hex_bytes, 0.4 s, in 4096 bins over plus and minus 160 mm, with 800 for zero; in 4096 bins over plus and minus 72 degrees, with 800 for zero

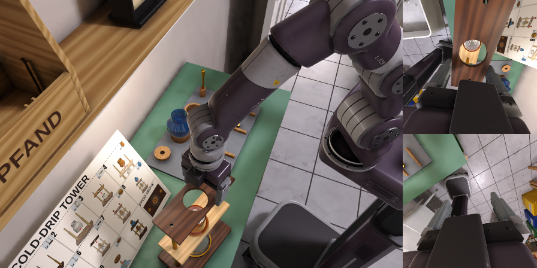R 448 681 937, 0 100 0, 67 0 74, 94. L 16 652 352, 0 100 0, -78 -1 62, 80. Base. Camera 959, 1 79 61, 100 -1 0

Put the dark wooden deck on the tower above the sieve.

8008008008008008000008057F78688008008003F4800800800
